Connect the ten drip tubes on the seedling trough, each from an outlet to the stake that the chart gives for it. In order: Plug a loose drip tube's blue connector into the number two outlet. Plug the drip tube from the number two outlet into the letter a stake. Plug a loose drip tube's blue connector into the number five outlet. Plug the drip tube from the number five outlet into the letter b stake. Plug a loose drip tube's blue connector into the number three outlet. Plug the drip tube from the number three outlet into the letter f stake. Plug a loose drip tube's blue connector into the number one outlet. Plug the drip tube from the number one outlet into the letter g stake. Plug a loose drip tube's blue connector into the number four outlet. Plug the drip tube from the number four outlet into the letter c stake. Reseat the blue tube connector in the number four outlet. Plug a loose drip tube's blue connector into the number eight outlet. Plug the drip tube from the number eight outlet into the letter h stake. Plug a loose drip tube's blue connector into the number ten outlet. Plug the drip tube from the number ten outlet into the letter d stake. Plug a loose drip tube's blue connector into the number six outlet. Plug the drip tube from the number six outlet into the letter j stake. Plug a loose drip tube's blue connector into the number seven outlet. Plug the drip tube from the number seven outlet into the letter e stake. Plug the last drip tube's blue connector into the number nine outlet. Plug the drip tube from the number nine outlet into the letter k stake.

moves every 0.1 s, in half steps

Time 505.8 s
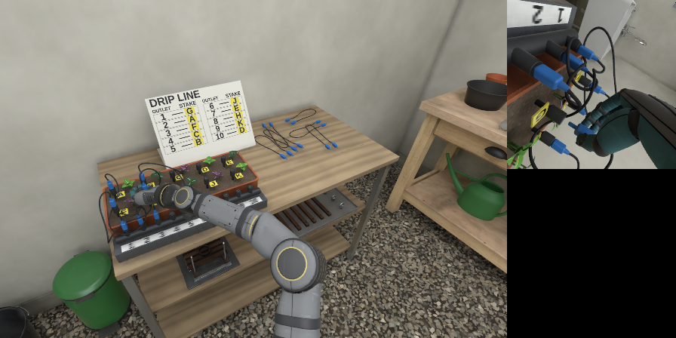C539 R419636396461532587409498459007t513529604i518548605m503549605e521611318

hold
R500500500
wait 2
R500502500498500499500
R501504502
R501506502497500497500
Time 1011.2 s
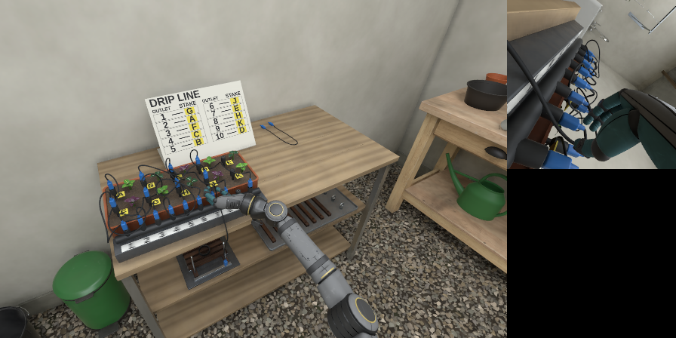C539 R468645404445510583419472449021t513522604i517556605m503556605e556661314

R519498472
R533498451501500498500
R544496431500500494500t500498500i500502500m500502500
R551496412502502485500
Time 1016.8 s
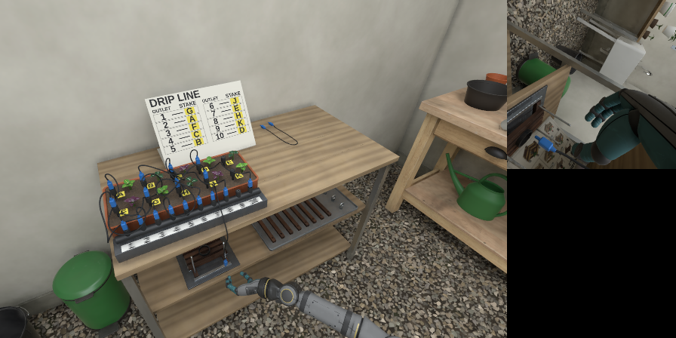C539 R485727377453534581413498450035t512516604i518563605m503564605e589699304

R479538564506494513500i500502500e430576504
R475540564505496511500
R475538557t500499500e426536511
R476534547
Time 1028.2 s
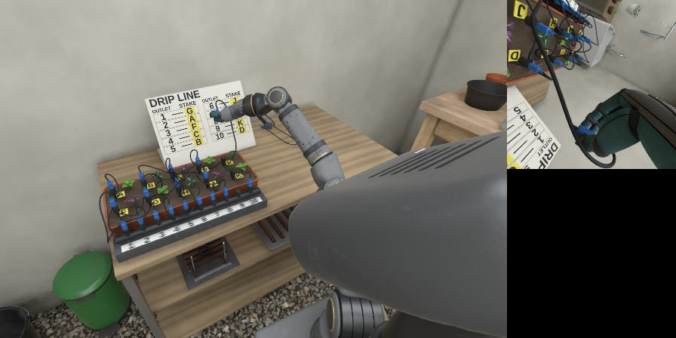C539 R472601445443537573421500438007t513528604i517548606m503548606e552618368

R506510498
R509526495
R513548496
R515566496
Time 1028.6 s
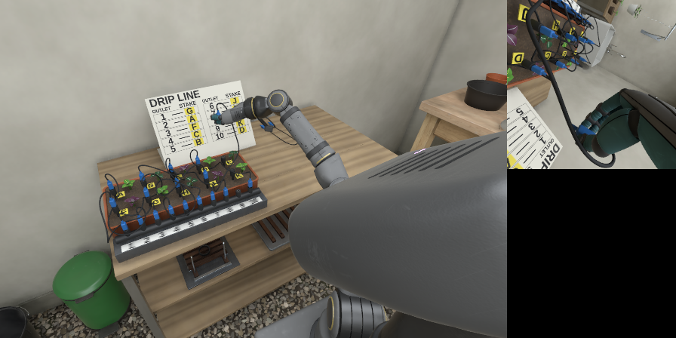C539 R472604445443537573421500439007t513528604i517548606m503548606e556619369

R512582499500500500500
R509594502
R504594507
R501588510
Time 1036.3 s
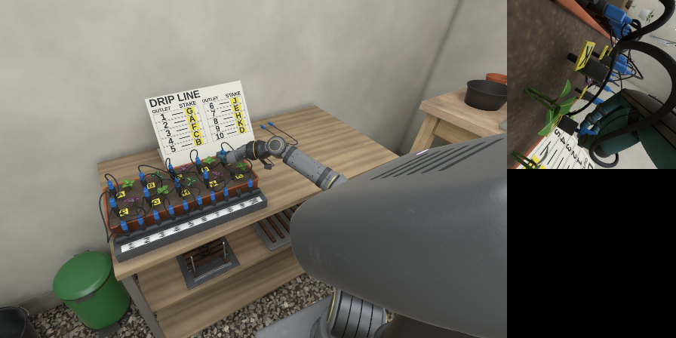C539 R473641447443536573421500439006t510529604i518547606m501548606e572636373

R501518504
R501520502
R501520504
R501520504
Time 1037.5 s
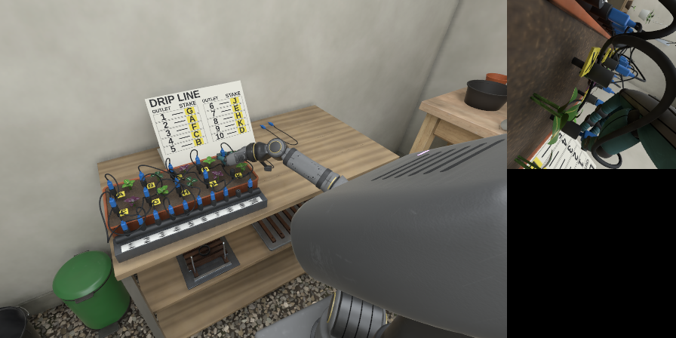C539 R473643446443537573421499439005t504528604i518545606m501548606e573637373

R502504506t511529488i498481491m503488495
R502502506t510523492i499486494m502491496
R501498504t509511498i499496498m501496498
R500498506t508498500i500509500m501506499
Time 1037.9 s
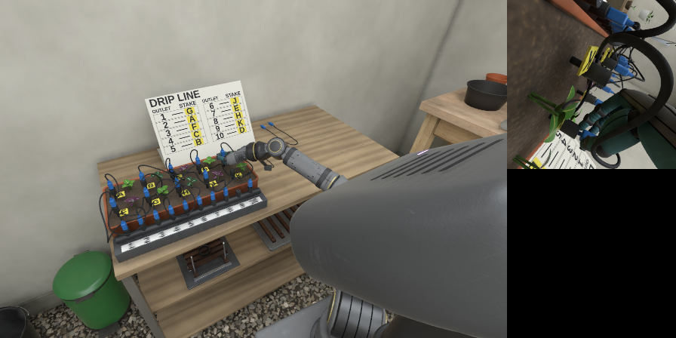C539 R473643446443537573421499438006t506528604i520545606m502548606e572636373

R498498509t507496500i499512500m501509499
Rt506495500i500511499m501508499
Rt504496500i499508499m500504500
Rt502497500i499501500
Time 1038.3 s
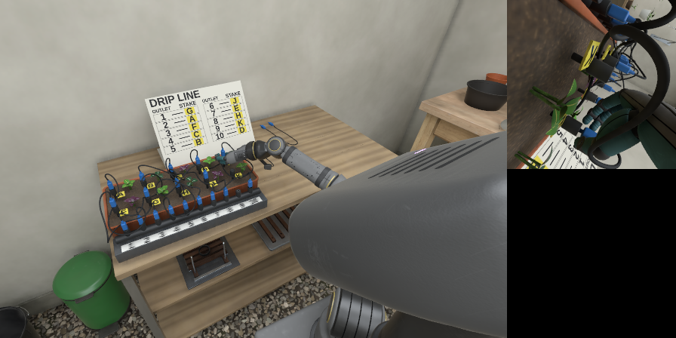C539 R473642447443537573421500439021t514523604i519557605m504556605e572636373

Rm500499500
Ri500497500
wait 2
Rt499500500
R500498500
R502492499495500506500t499501500
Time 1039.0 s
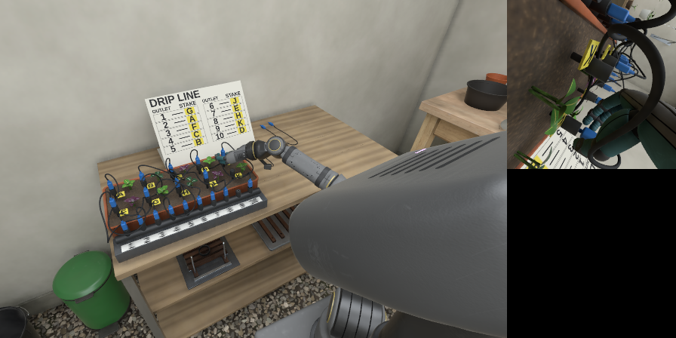C539 R473642447443537573421500439021t514522604i518555605m504555605e572636373

R502486501493500510500t499501500
R502482501489500514500
R503480503488500516500
R503478503486500517500
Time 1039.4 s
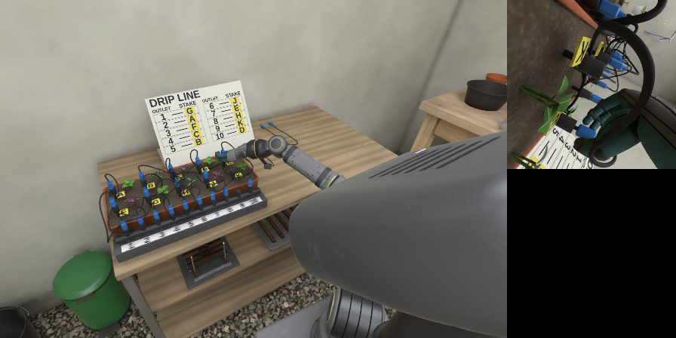C539 R473640447441537572421493439020t513523604i518555605m504555605e572637373

R503476503486500517500t500501500
R503476503486500517500
R501476504488500516500
R501476504486500517500
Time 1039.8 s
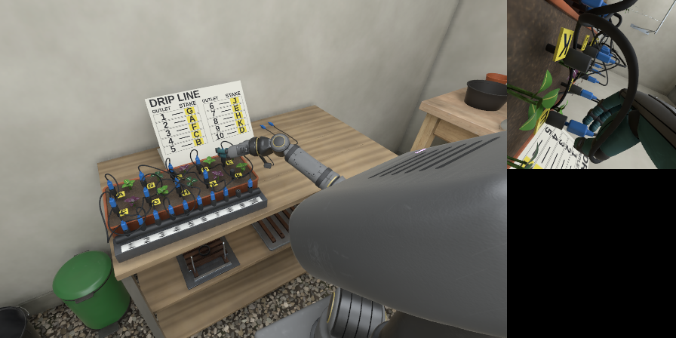C539 R473637448438537569422482440019t513524604i518555605m504555605e571639374

R501478502488500516500
R502484501491500513500
hold
hold
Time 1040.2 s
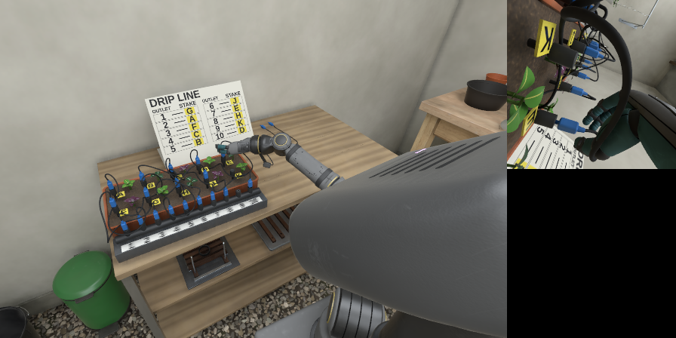C539 R473634448435536567424473441019t513524604i518555605m504555605e571640374

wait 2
Rt500502500i500498500m500497500
R498500501t500503500m500499500
Rt501511497i499493498m500496498
Rt500501500i500499500m500499500
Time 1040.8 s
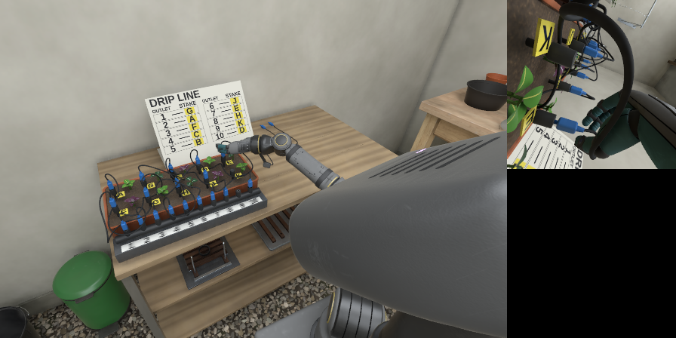C539 R473634448435536567424472441013t513527604i518553605m504554605e571640374

Rt500509497i500494498m500496499
Rt501514495i500491497m500494498
Rt502520492i499487495m500492497
Rt502515494i499491497
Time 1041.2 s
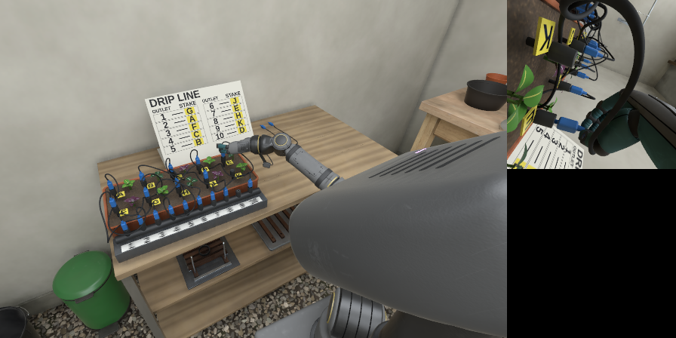C539 R473634448435536567424472441002t513534602i518547603m504549604e571640374

Ri499490496
Rt502515493m500495498
Rt502516493i500488496m500494499
Rt502517492i500488495m500494498
Rt502518492i499487495m501494498
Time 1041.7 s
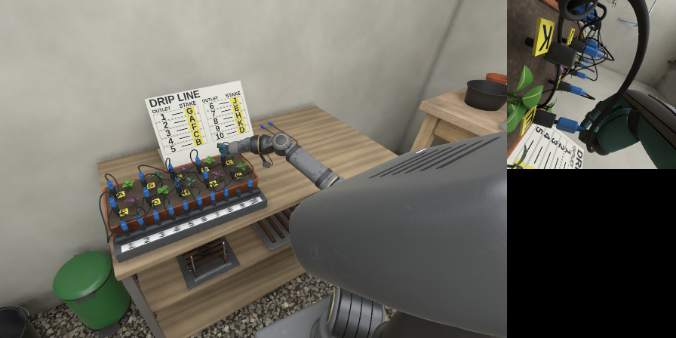C539 R473634448435536567424473441000t513534602i519547604m503547604e571640374

Rt502519491i498487494m501493497
Rt502520491i498486494
hold
Rt503520490i500485494
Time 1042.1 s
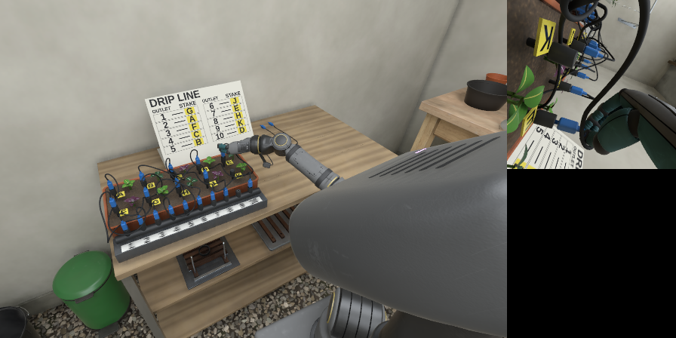C539 R473634448435536567424473441000t511535603i515547604m504544603e571640374

Rt505523488i501483492m500494498
R500500500t505525486i502481491m500493497
R499504498t504520491i501485494m500495499
R499508498t503519491i499486494
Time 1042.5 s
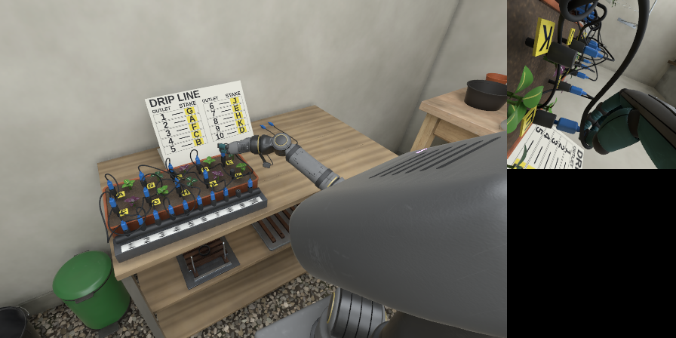C539 R473634448435536567424472441000t513534603i518546605m503545604e571640374

R500510500t503520491i499485494
R501514502t503524488i498483492m501493496
R501516502t504527486i499481491m501492496
R501516502t506528484i500479489m501492496
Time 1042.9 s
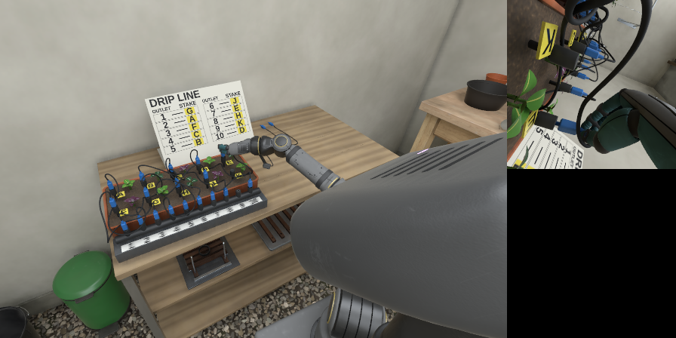C539 R473634447435535567424472441000t511535603i517547605m504544604e571641374

R499518502
R499520502
R499520502e499516502
R499520502
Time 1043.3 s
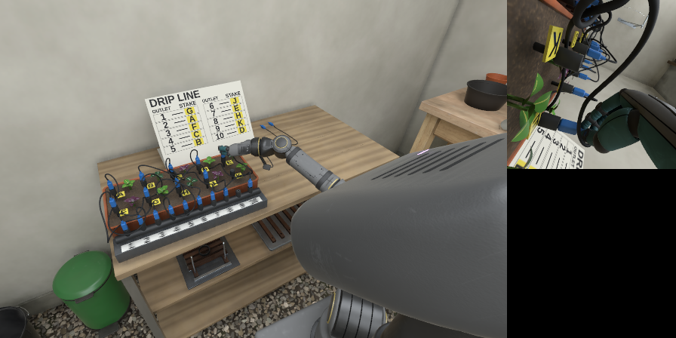C539 R473636448435535567424472441000t512535603i518546605m505543604e572641374

R499520502
R497520503i498480490
R497518503
Rt505523488i498483492m499493497
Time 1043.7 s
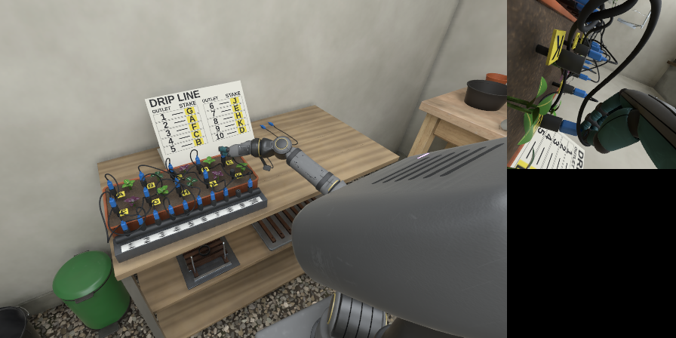C539 R474636447435535567424472441000t511536603i518545605m505543603e572643374

Rt504519491i499486494m499495498
Rt504514495i499490496m500497499
Rt503509497i498493497m500498500
Rt503504499i497497499m500499501
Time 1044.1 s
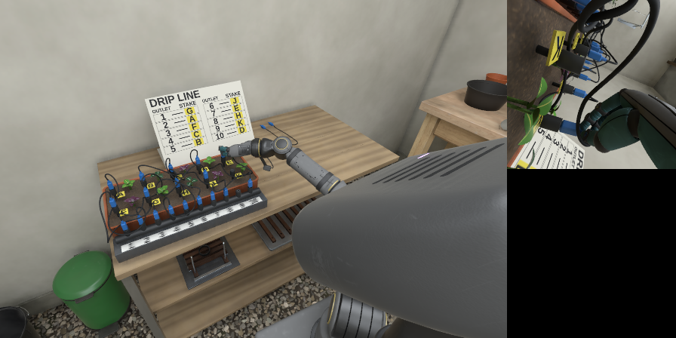C539 R474636447435535567424472441000t510535603i518545605m503543604e572643374

R495512506
R495506506
R495500506
R495496506
R495494506
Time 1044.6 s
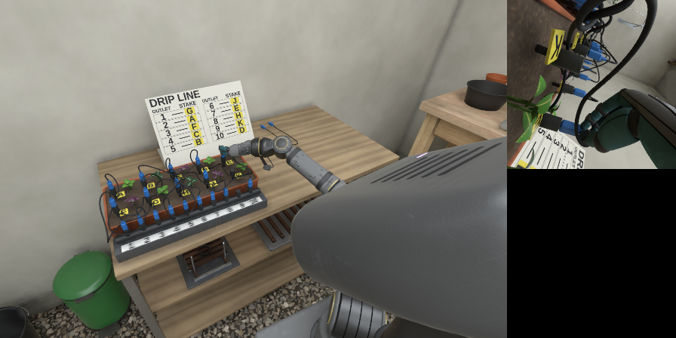C539 R474636447435536567424472441000t512534604i518546605m503543604e572642374

R495492504
R497492503
hold
hold
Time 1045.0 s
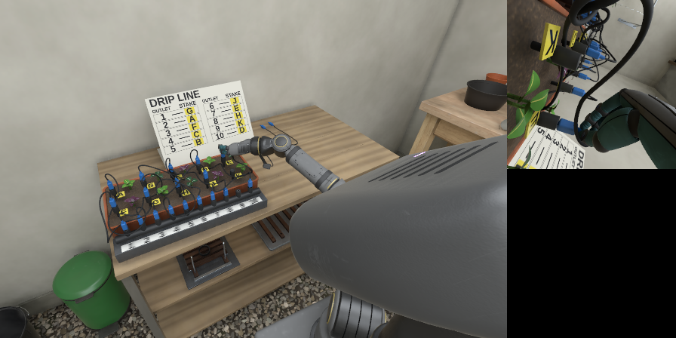C539 R473635448435536567424473441000t513534604i518546605m503543605e571641374

hold
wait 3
R498494501
hold
R498492501
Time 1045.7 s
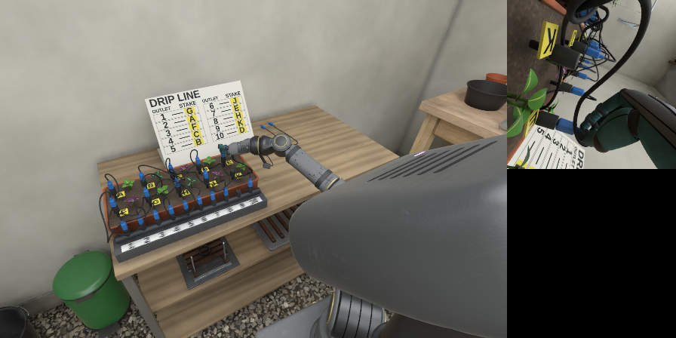C539 R473635448435536567424473441000t514534604i518545605m503544605e571641374

hold
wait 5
R500494500
R500492500
hold
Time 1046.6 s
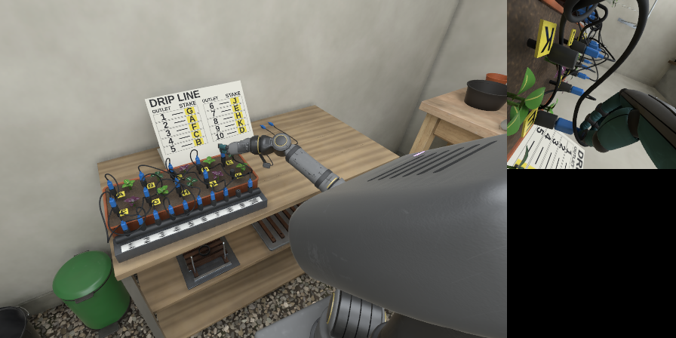C539 R473634448435536567424473441000t514534604i518545605m503544605e571641374

R500492500
hold
hold
R500496500
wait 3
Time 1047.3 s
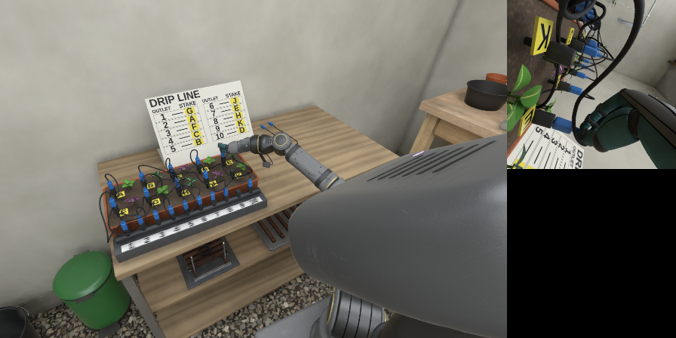C539 R473633448435536567424473441000t515534604i517545605m503543605e570641374

Rt498503499i500499499m500502499
Rt498498500i500503500m500505500
Rt498495501i500505501m500507501
Ri500505501
Rt497496500
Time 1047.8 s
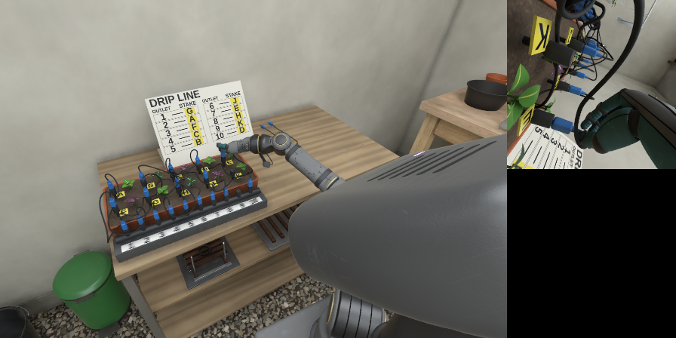C539 R473633448435536567424472441006t515530605i518549605m503549605e570641374

Rt497496500i500502500m500502500
Rt497490500i500506500m500506500
Rt498490500m500506500
Rt498491499
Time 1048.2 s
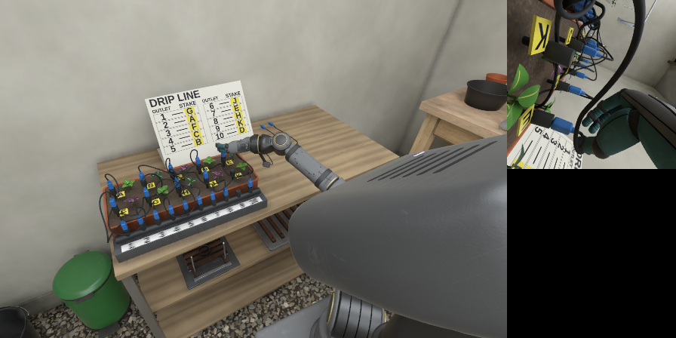C539 R473633448435536567424472441018t513523605i518554606m503554605e570641374

hold
hold
hold
hold
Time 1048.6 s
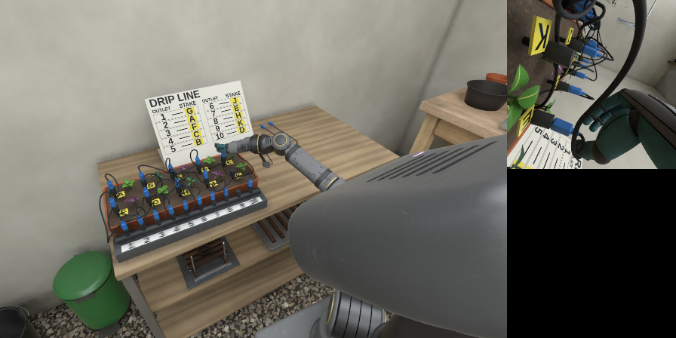C539 R473633448435536567424472441023t512521603i518556606m503556606e570641374

R508494493t499497501
R515486487t499498501
R524474476
R535460469t499499501
